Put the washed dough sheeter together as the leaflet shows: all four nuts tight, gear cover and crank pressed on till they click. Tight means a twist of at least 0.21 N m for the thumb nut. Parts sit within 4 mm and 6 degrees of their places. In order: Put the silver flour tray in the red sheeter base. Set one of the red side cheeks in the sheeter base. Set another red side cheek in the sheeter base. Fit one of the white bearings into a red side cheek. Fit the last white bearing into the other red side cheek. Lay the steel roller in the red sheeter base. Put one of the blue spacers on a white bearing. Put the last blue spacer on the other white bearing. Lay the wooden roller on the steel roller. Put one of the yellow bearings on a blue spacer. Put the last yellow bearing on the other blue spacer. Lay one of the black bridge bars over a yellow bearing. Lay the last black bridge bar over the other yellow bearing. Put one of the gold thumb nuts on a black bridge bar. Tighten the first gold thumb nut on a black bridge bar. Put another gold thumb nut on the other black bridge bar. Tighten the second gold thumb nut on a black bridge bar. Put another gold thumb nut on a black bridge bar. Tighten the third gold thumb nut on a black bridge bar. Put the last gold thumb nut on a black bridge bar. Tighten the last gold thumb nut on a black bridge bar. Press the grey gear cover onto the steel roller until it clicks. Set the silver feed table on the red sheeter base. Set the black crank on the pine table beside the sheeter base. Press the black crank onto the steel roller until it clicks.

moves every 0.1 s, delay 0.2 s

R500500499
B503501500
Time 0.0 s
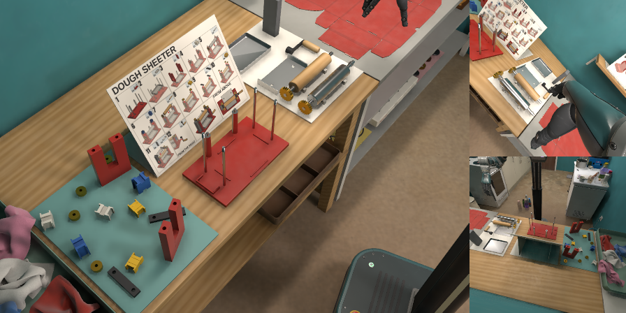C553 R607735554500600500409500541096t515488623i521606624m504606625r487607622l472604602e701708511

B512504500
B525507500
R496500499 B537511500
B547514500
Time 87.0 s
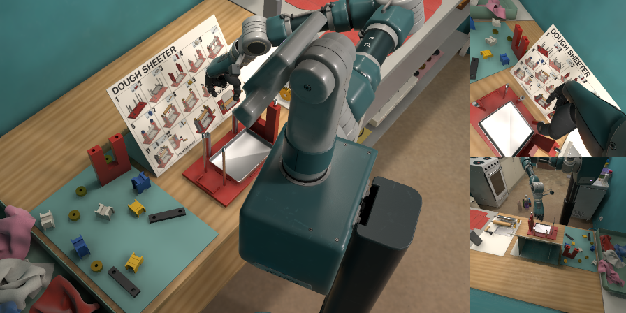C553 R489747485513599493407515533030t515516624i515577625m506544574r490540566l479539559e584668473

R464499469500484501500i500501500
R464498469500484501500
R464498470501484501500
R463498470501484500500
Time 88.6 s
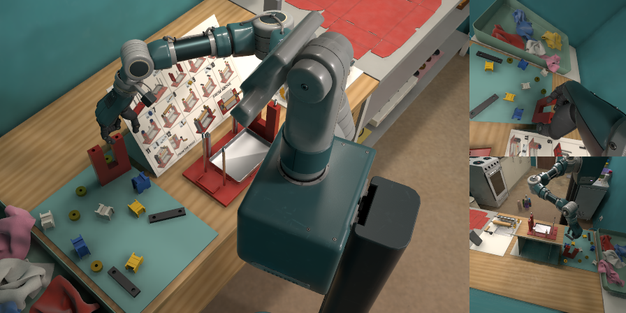C553 R424750454513599507414514452031t515515624i515578625m506544574r490540566l479539559e520695483

R460512498501489501500
R471518499500493501500
R484522502500497501500
R493522503
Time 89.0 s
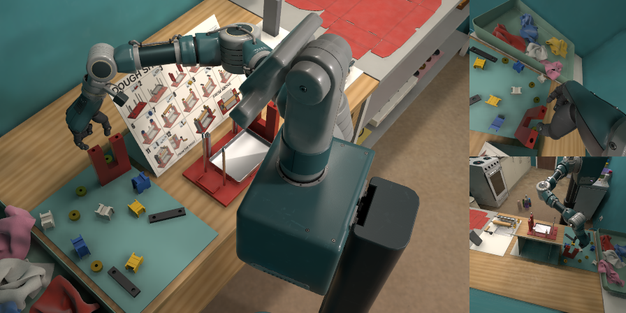C553 R407755454511599509423514438031t515515624i515578625m506544574r490540566l479539559e501698476

R497516502
R499508500
hold
hold
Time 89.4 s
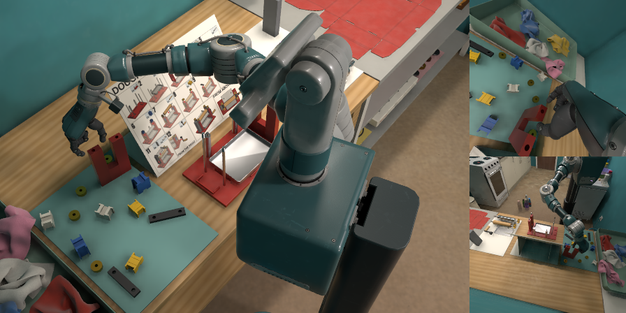C553 R404762455511599509424514437031t515515624i515578625m506544574r490540566l479539559e496702472

hold
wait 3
R502499499
hold
hold
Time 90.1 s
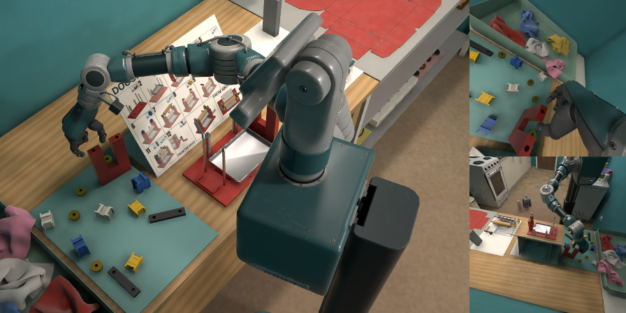C553 R403763455511599509424514437031t515515624i515578625m506544574r490540566l479539559e496702471

hold
R500502498
R501504499
R501508499
R501509499
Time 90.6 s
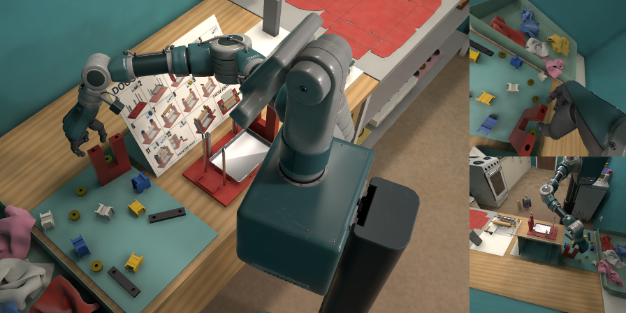C553 R404763455511599509424514437031t515515624i515578625m506544574r490540566l479539559e496702472

R500511498
R500510499
R501509499
R501506498501500500500
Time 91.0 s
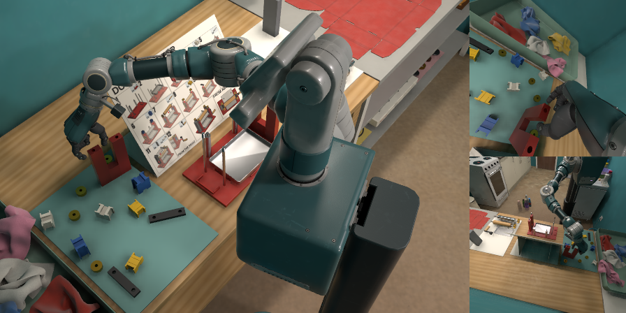C553 R404766455511599509424514437031t515515624i515578625m506544574r490540566l479539559e496704471

R501503498
hold
hold
Rt500503500i500497500
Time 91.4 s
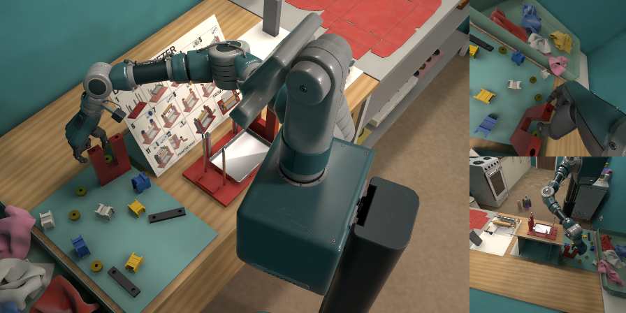C553 R404770455511599509424514437031t515515624i515578625m506544574r490540566l479539559e496705470

Rt500505500i500495500
Rt500505500i500495500
Rt500505500i500495500
Rt500504500i500495500
Rt500504500i500495500
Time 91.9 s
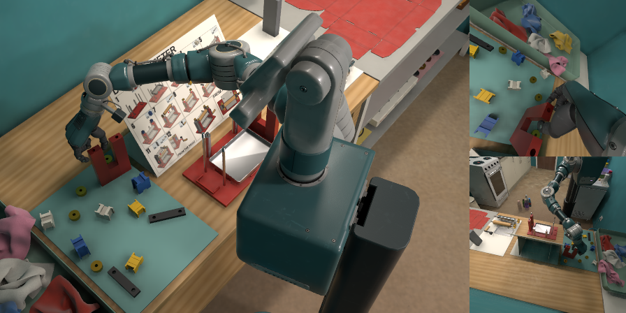C553 R404770455511599509424514437024t515520624i515574625m506544574r490540566l479539559e496705470

Rt500499500i500495500
Rt500499500i500495500
Rt501515497i502487497m500500499r500500499l500500499
Rt503530491i504474490m500500497r500500497l500500498
